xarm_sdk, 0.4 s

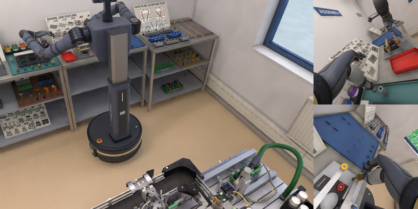R 455 -86 114, 0 0 -100, 6 -100 0, 0, tips 16 41 124, 24 55 125, 6 54 125, -10 41 65, -21 39 59. L 582 329 143, 15 -48 -86, -25 83 -50, 96, tips 15 12 123, 21 -106 124, 4 -106 125, -13 -107 122, -28 -104 102. Base. Camera -1597 701 1247, 61 -45 -65, -53 -84 8
right.set_servo_cartesian([454.7, -85.7, 113.9, 180.0, -0.2, 3.4])
right.set_gripper_position(0)
right.move_thumb(15.9, 40.7, 123.8)
right.move_index(23.8, 54.8, 125.2)
right.move_middle(6.3, 54.0, 124.8)
right.move_ring(-10.3, 40.7, 65.5)
right.move_little(-21.0, 39.0, 59.2)
left.set_servo_cartesian([581.6, 329.3, 143.0, -149.8, 0.0, -162.9])
left.set_gripper_position(850)
left.move_thumb(15.0, 12.0, 123.1)
left.move_index(21.1, -105.7, 124.2)
left.move_middle(4.0, -106.2, 125.3)
left.move_ring(-12.5, -106.9, 121.5)
left.move_little(-28.1, -104.4, 102.2)
base.move(0.0, 0.0, 0.0)

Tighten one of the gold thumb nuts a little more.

right.set_servo_cartesian([464.3, -85.3, 111.6, 180.0, -0.2, 16.2])
right.set_gripper_position(330)
right.move_thumb(14.9, 20.9, 124.0)
right.move_index(24.1, 73.5, 125.5)
right.move_middle(6.3, 72.5, 124.9)
right.move_ring(-10.3, 40.7, 65.7)
right.move_little(-20.8, 39.0, 59.3)
left.set_servo_cartesian([581.7, 329.1, 143.1, -149.8, 0.0, -162.9])
base.move(-0.1, 0.0, 0.0)
